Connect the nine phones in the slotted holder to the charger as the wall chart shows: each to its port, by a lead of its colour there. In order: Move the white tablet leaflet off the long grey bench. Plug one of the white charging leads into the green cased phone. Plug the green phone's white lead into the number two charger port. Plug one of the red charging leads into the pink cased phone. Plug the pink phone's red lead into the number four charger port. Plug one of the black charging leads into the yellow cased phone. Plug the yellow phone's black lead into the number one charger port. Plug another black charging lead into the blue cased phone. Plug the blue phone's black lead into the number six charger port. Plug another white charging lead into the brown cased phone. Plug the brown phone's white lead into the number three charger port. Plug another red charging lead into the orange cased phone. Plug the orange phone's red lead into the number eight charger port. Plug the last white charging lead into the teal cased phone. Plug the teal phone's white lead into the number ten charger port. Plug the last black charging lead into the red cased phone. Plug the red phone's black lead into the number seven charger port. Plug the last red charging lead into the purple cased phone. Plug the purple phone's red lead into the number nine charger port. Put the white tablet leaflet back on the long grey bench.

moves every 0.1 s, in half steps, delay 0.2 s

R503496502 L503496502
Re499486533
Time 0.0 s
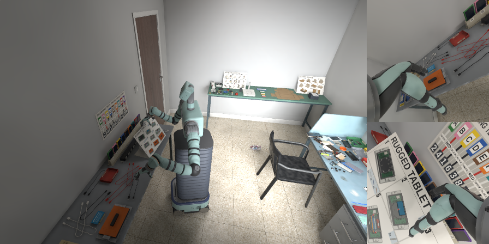C533 R397774660500600500400500490080t513490603i518589604m503589605e475774683 L429753466500600500600500510080t513510603i518411604m503411605e518741473

Re494462582
R500498503e489440607
Re487424607
Re484412597
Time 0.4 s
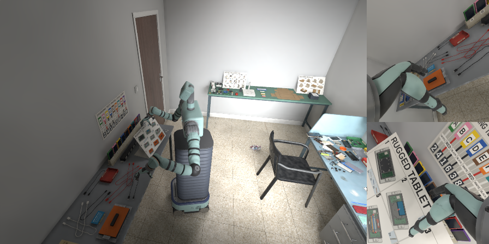C533 R397774660500600501400500490080t513490603i518589604m503589605e473767697 L429753466500600500600500510080t513510603i518411604m503411605e518741473

Re480404586
Re478400572
R503496500e478398557
Re476396543
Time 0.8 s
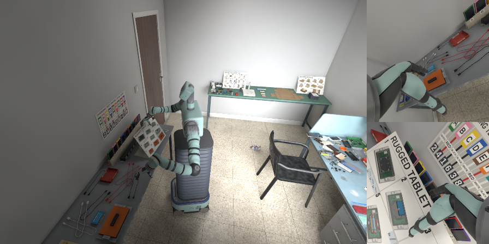C533 R397774660500600501400500490080t513490603i518589604m503589605e470752712 L429753466500600500600500510080t513510603i518411604m503411605e518741473

Re477398533
Re477408520
Re478414511
Re479420504
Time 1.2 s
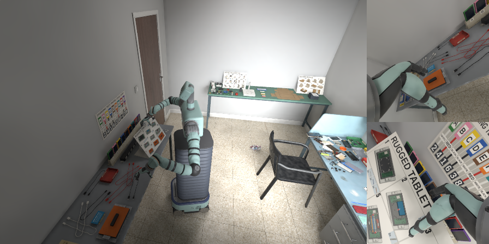C533 R397774660500600501400500490080t513490603i518589604m503589605e464725723 L429753466500600500600500510080t513510603i518411604m503411605e518741473

Re482426501
R503496502e484442495
Re491470495
R502496501
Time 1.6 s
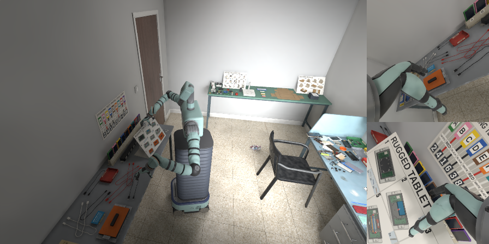C533 R397774660500600501400500490080t513490603i518589604m503589605e460710723 L429753466500600500600500510080t513510603i518411604m503411605e518741473

hold
hold
R500498500500502497500t500501500i500499500m500499500 L495486516500500503500
R500500497501506496500t500505501i500495501m500495500 L485474534498500506500
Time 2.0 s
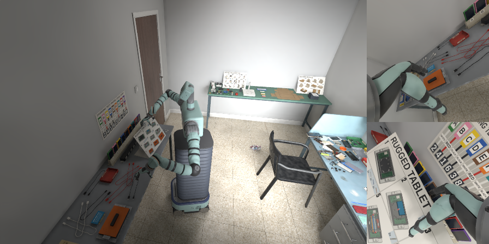C533 R397774660500600500400500490080t513490603i518589604m503589605e459709723 L429753466500600500600500510080t513510603i518411604m503411605e518741473

R501500496501510493500i500494501 L475462554498500509500
R499500494502514488500t500506501i500494501m500495500 L467452571500500510500
R498500493503514487500m500495500 L462442583500500513500e457480494
R498502493501516486500t500509501i500495501m500497500 L460438589500500516500e447480496
